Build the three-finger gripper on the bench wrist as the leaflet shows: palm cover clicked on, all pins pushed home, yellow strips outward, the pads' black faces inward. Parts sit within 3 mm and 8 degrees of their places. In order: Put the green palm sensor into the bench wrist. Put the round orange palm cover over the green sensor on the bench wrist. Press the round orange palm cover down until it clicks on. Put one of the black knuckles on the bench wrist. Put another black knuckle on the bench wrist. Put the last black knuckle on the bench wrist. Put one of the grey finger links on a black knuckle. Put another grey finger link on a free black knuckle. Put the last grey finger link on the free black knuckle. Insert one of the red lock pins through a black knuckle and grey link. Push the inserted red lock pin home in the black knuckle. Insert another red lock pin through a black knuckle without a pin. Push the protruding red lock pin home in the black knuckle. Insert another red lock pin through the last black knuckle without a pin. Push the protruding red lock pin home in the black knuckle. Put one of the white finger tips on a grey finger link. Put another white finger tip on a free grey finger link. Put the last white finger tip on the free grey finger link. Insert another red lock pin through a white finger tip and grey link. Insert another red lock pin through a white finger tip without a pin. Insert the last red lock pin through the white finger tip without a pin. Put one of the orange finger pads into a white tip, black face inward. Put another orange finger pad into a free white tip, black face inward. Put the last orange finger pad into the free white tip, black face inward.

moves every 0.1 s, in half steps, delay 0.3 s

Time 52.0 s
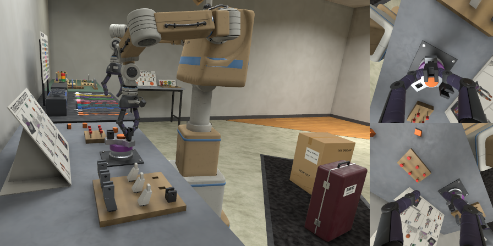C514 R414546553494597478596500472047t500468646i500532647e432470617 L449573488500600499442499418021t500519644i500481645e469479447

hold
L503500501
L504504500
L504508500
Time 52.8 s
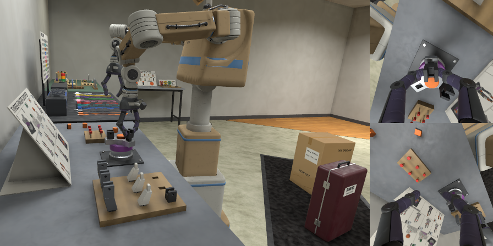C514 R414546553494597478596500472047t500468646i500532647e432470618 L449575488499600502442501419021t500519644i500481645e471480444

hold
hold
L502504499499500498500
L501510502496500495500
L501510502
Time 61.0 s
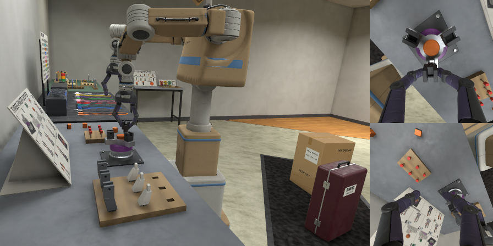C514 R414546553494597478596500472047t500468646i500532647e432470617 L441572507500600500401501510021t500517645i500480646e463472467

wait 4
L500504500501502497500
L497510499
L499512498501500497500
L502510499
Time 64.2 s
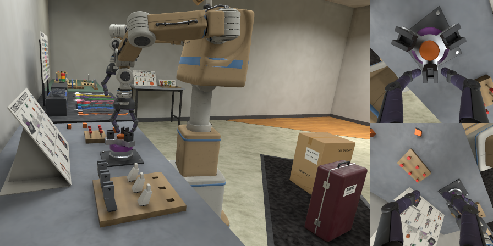C514 R414546553494597478596500472047t500468646i500532647e432470617 L440579506502600500401502510044t500530646i500469646e463477469

L502458493501502497500e496466495
L495452483502506493500e499462492
L489452457504514488500
L482458423506524483500
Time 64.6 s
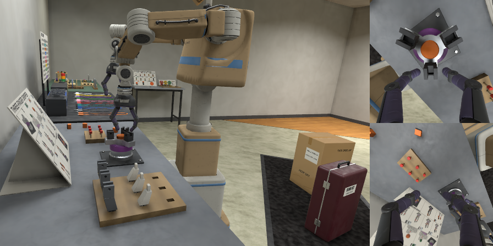C514 R414546553494597478596500472047t500468646i500532647e432470618 L440575506502600500401502510045t500531646i500469646e463476468

L484470399509532479500
L489480386510536481500
L498488380512540487500
L507500381512544491500e512514461
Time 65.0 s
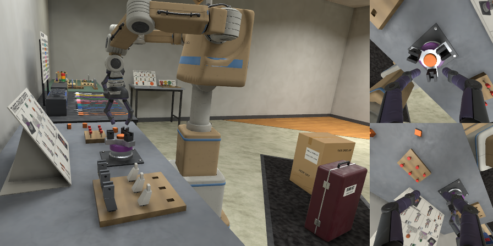C514 R414546553494597478596500472047t500468646i500532647e432470617 L437566495512599502404511524045t500531646i500469646e463467463

L512508377510548498500e515524451
L516516378511552506500e527522438
L521524378508554514500e537518425
L525532378504554522500e552518413
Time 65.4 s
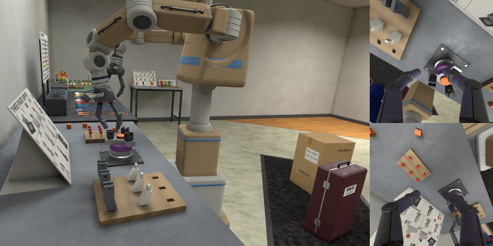C514 R414546553494597478596500472047t500468646i500532647e432470618 L436565468523597505417516554045t500531646i500469646e466466453

L526536391501550525500e561520416
L524540404498542527500e561522426
L517544433496530523500e544526453
L507548469497516514500
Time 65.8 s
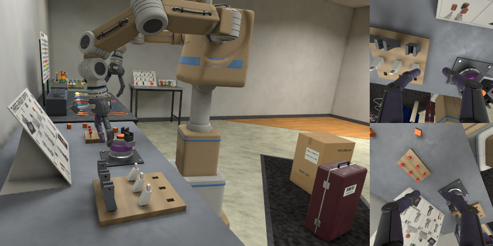C514 R414546553494597478596500472047t500468646i500532647e432470618 L440571442513599504443504582045t500531646i500469646e474470435

L502546493498508507500
L499532503
L500518504
L501506504
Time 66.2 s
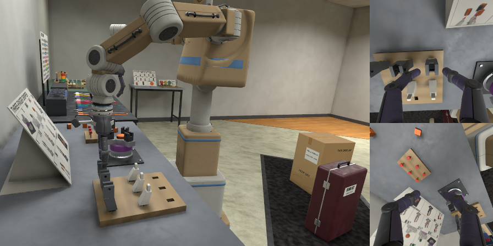C514 R415546552494597478596500472047t500468646i500532647e432470618 L442582429500600501460499592045t500531646i500469646e484475424

hold
hold
L503496503
L501496504498498501500t500489500i500511500
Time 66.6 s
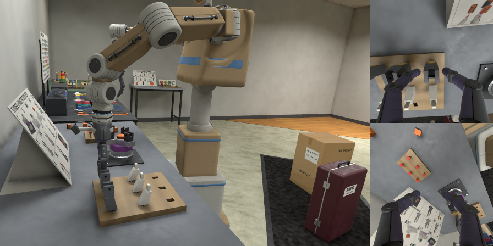C514 R415546552494597478596500472047t500468646i500532647e432470618 L442586429499600501461499592045t500531646i500469646e483479425

L501494504497498499500
L501494504497498499500t500489500i500512500
Lt500498500i500504499
Lt500489496i500518493
Lt500478490i500532484
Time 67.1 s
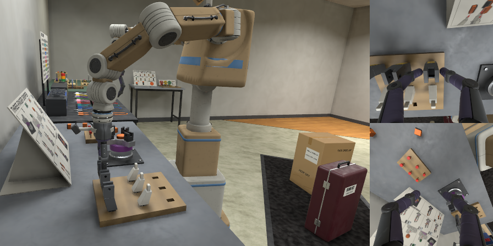C514 R415546552494597478596500472047t500468646i500532647e432470617 L442586429499600500460500592030t500523646i500476646e483479425

Lt500471485i500539477
Lt500472486i500538478
L503488503i500539478
L503476501
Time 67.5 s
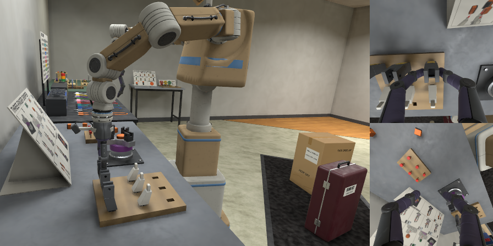C514 R415546552494597478596500472047t500468646i500532647e432470617 L442586429500600499459500591022t500520645i500481645e483479426

L501462504
L500454511
L495446532
L492436561
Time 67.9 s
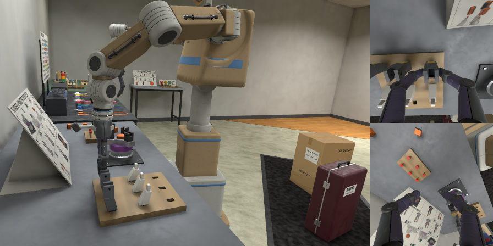C514 R415546552494597478596500472047t500468646i500532647e432470618 L442584429499600499459500591021t500519645i500481645e484477425

L492428583
L494424593
L493424597
L495430597
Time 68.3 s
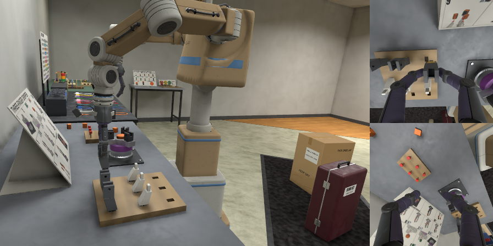C514 R415546552494597478596500472047t500468646i500532647e432470618 L440573436499600499459500591021t500519645i500481645e483470424

L493434602
L491442602
L483452608e456466578
L472466610e452470596
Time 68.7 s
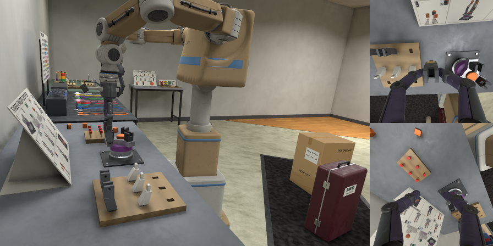C514 R415546553494597478596500472047t500468646i500532647e432470617 L438557457499600499459500591021t500519645i500481645e478462430

L466490593e459494592
L465516570
L474528543
L488526520
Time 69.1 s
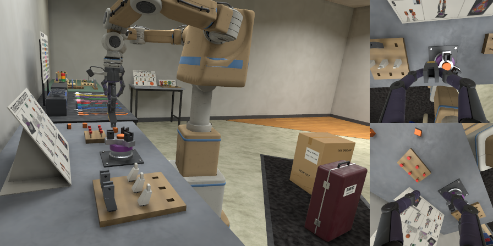C514 R415546553494597478596500472047t500468646i500532647e432470617 L434547479499600499459501591021t500519645i500481645e470455446

L498516505
L504506499
hold
L504498499
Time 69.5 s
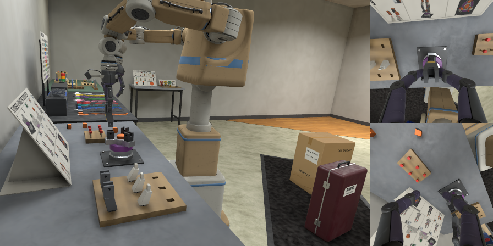C514 R414546553494597478596500472047t500468646i500532647e432470617 L428552490500600499459501591021t500519645i500481645e465459458

hold
hold
hold
hold
hold
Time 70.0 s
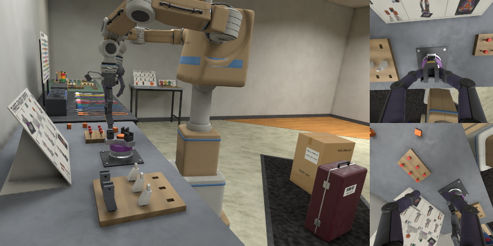C514 R414546553494597478596500472047t500468646i500532647e432470618 L428553490500600499459500591021t500519645i500481645e465459458

hold
L502502499499502498500
L502508499501502497500
L503510501
L503508501
L503508501
L504508500
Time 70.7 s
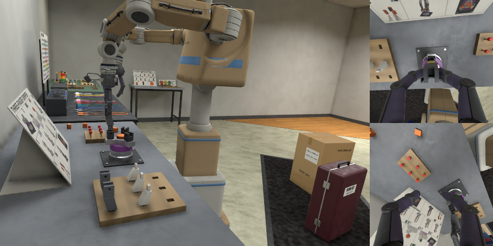C514 R414546553494597478596500472047t500468646i500532647e432470618 L428555490501600500460501592021t500519645i500481645e465460459

L504504500
hold
hold
hold
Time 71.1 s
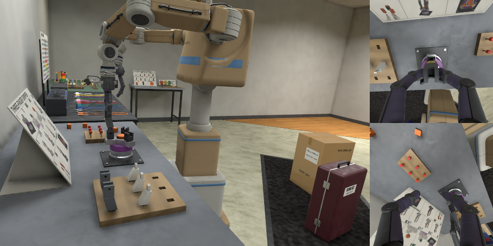C514 R414546553494597478596500472047t500468646i500532647e432470618 L428557490501600500460501592021t500519645i500481645e464462459

hold
L502504499
L502510499
L504512500
L504512500
L504510499
L504506499
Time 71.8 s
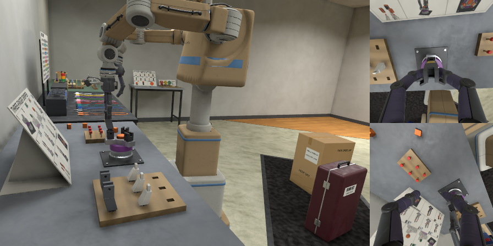C514 R414546553494597478596500472047t500468646i500532647e432470618 L428559491501600500460500592021t500519645i500481645e464463460

hold
hold
hold
L502500499499500498500t500486495i500521492
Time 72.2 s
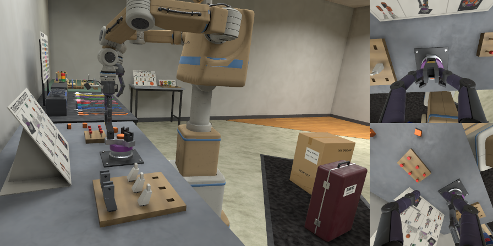C514 R414546553494597478596500472047t500468646i500532647e432470618 L428561491501600500460501592021t500519645i500481645e464465460

Lt500501500i500501500
L504498500t500502500i500498500
Lt500504500i500497500
Lt500509500i500491500
Lt500510501i500490501
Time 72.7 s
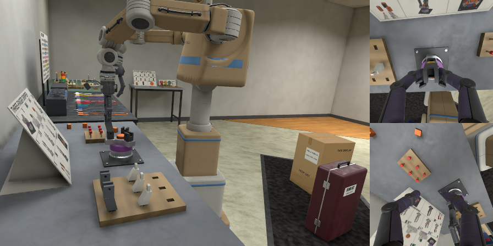C514 R414546553494597478596500472047t500468646i500532647e432470617 L428561490502600499460501592023t500520645i500480646e464465461

Lt500506501i500493501
hold
L504490500
L504474500
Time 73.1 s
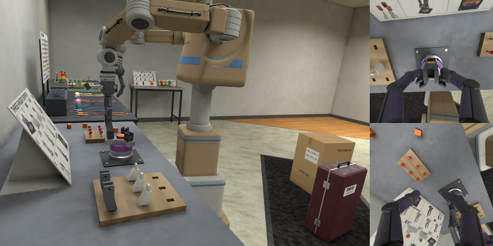C514 R414546553494597478596500472047t500468646i500532647e432470617 L428561491502600499460501592039t500528645i500473646e464465461

L505456496t500501500
L504444488
L509446464
L521458429500500500500
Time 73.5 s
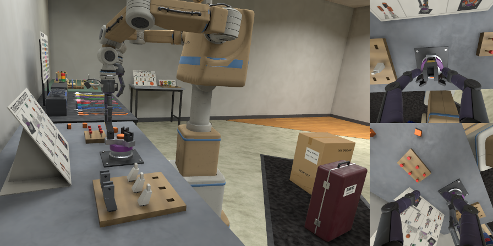C514 R414546553494597478596500472047t500468646i500532647e432470618 L428559491501600499460501592044t500530646i500470647e464463460

L529478400
L533494382500500500500
L533508382
L534514385
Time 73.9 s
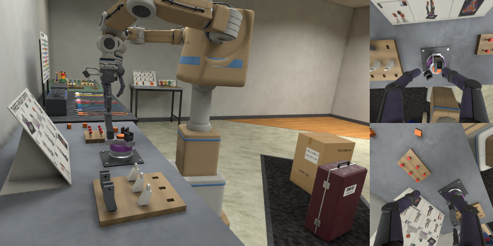C514 R414546553494597478596500472047t500468646i500532647e432470618 L430549483501600499460501592045t500531646i500470647e467456451

L535524387500500500500
L535532392
L535540394
L534546396
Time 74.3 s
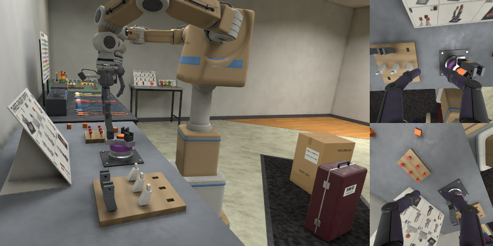C514 R415546553494597478596500472047t500468646i500532647e432470618 L436550457501600500460500592045t500531646i500470647e477456432

L532552401499500503500
L531558404
L529564415
L522568435e505558496
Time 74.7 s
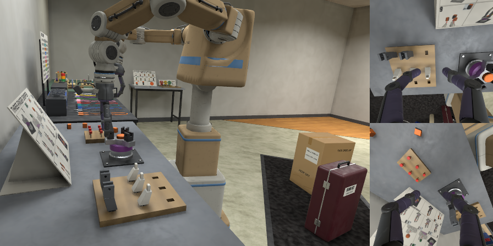C514 R415546552494597478596500472047t500468646i500532647e432470618 L443559433501600500460500592045t500531646i500470647e487461421

L514564460e500558504
L510558483e496550510
L506546498
L502530506
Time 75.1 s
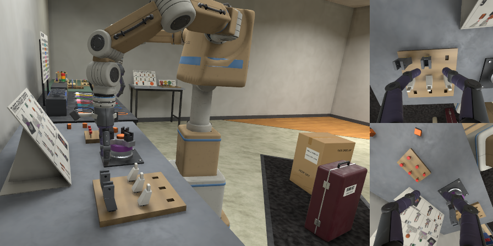C514 R415546552494597478596500472047t500468646i500532647e432470618 L448574414500600500460500592045t500531646i500470647e492470417

L502516506
L503506503
hold
L501496504
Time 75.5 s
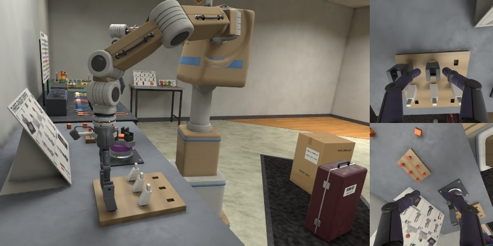C514 R415546552494597478596500472047t500468646i500532647e432470618 L449585411500600500460500592045t500531646i500470647e491479418

hold
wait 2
L500494506
L500494506500498500500
hold
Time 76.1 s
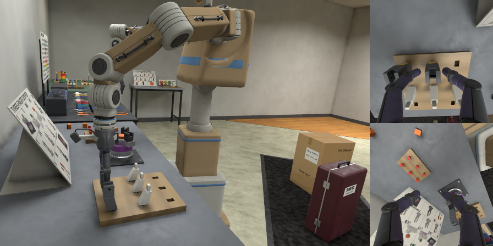C514 R415546552494597478596500472047t500468646i500532647e432470618 L449586411500600500460500592045t500531646i500470647e491479419

hold
L504496505t500494500i500506500
L507496506t500488500i500512500
Lt500488500i500512500
Lt500494500i500505500
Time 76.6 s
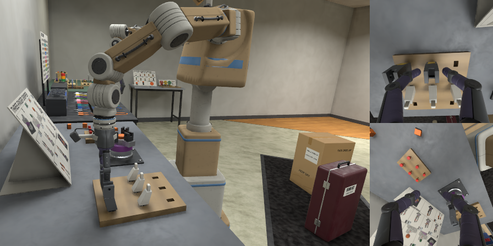C514 R415546552494597478596500472047t500468646i500532647e432470618 L449586412500600500459500591045t500531646i500470647e491479419

Lt500492497i500513495
Lt500482492i500529486
Lt500472486i500541476
L501492504t500473486
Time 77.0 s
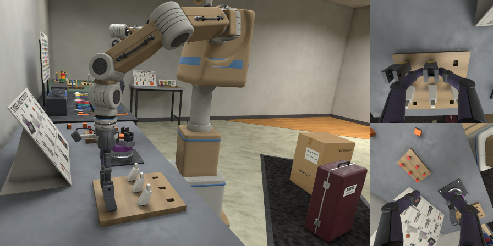C514 R415546552494597478596500472047t500468646i500532647e432470618 L449586412500600500459500591025t500521646i500479647e491479418

L503480503t500472486i500540477
L503466503501498502500
L504452505501492502500
L504440511503484501500
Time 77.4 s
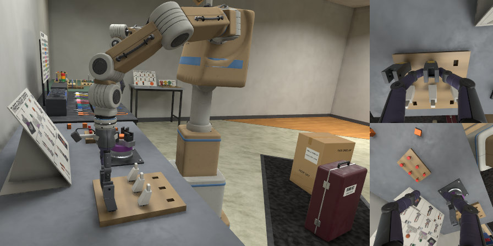C514 R415546552494597478596500472047t500468646i500532647e432470618 L449586412500600500459500591021t500519645i500481646e491479418

L509424533509468501500
L513418555512452502500
L515420570512444502500
L512430575512444497500
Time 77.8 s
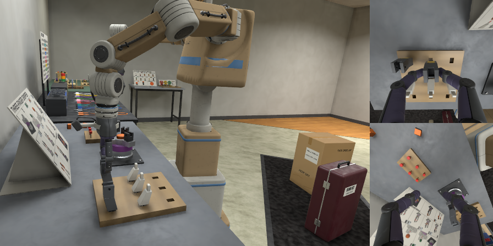C514 R415546552494597478596500472047t500468646i500532647e432470618 L450576413498600501454498589021t500519645i500481646e495473415

L508442574511446496500
L506448575509446496500
L505454573509446494500
L505456571508446493500
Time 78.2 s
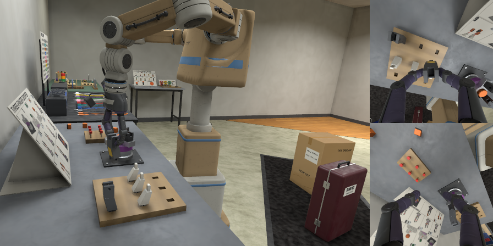C514 R415546552494597478596500472047t500468646i500532647e432470618 L452560426495600508424491565021t500519645i500481646e503467410

L502458570506448493500e474476515
L502460570504448494500e468468521
L501466568503450492500e463470525
L500470571502450493500e458472530
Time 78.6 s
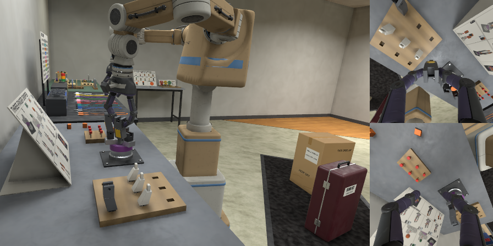C514 R415546552494597478596500472047t500468646i500532647e432470617 L452550441494599511405491529021t500519645i500481646e502464411

L498476572501450491500e452474536
L499480574501450491500e449474544
L498484576497450493500e443476553
L496488577495448493500e440484560
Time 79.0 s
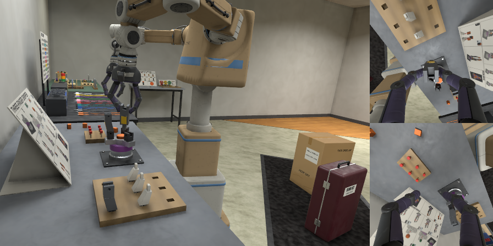C514 R415546552494597478596500472047t500468646i500532647e432470617 L452543456494599511401495491021t500519645i500481646e495457415

L493500580495448493500e438494567
L494518584495446493500e437492581
L496540571493448494500e442514577
L499554552494454496500e454534563
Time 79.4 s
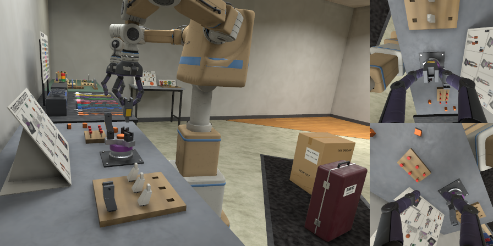C514 R414546553494597478596500472047t500468646i500532647e432470617 L451540472497600507411500454021t500519645i500481646e483452426

L503548529497468497500
L504532509497480499500
L504514500
hold
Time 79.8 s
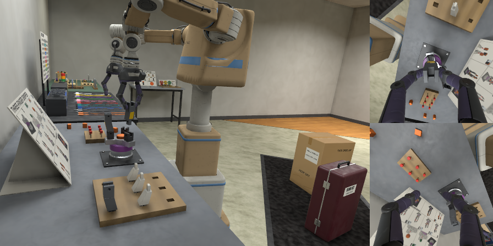C514 R414546553494597478596500472047t500468646i500532647e432470617 L450549487500600501434501425021t500519645i500481646e471455442

hold
hold
hold
hold
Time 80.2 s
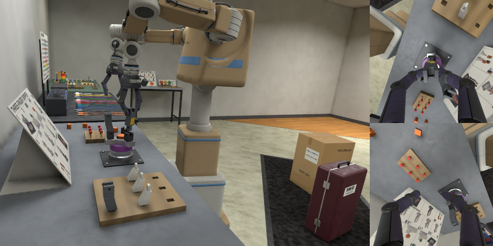C514 R415546553494597478596500472047t500468646i500532647e432470617 L450553488501600500441500419021t500519645i500481646e470458445

L504498499
hold
L504498499
hold
L503498501498498501500
hold
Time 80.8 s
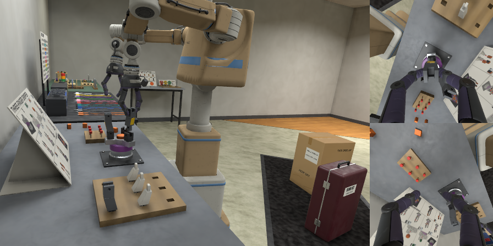C514 R414546553494597478596500472047t500468646i500532647e432470617 L450553487500600500441500419021t500519645i500481646e470458444

L503496501500500500500
hold
hold
hold
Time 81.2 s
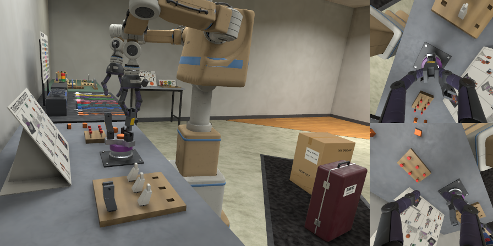C514 R414546553494597478596500472047t500468646i500532647e432470617 L450554487500600499442500419021t500519645i500481646e470458445

hold
L502504499501500502500
L502510499503500503500
L504510499
L504508499
L503508501
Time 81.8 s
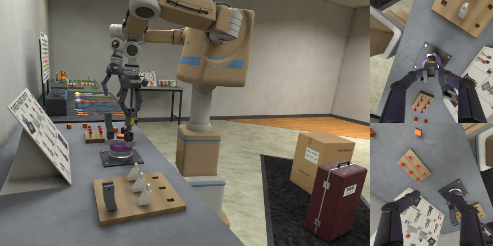C514 R414546553494597478596500472047t500468646i500532647e432470617 L450554487500600500442500419021t500519645i500481646e470459444

L503508501
hold
hold
hold
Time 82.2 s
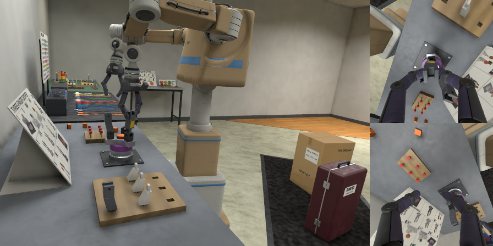C514 R414546553494597478596500472047t500468646i500532647e432470617 L450557487499600501442500419021t500519645i500481646e470461444

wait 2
L503504501
L501510502
L503512501498500501500
L503512501
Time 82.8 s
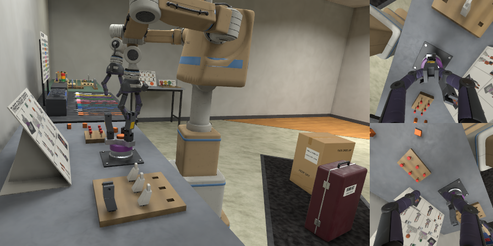C514 R414546553494597478596500472047t500468646i500532647e432470617 L450557487499600501442500419021t500519645i500481646e470461444

L503510501
L503506501
hold
hold
